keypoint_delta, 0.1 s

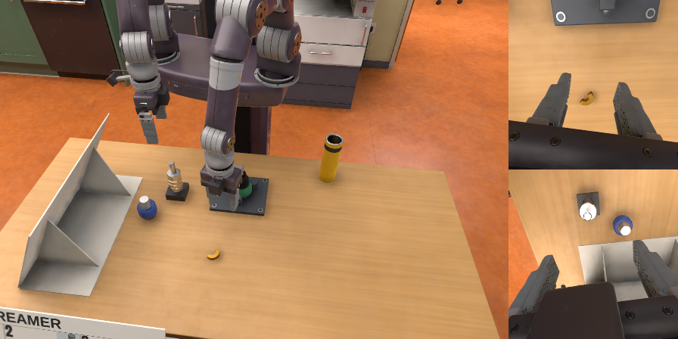R -256 610 758, 0 100 0, -3 0 -100, 94. L -79 765 627, 0 100 0, 94 0 -34, 53. Base. Camera 893, 0 71 70, 100 -1 0

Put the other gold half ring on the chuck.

R500500500500500500500500500 L495511482503500510497500487
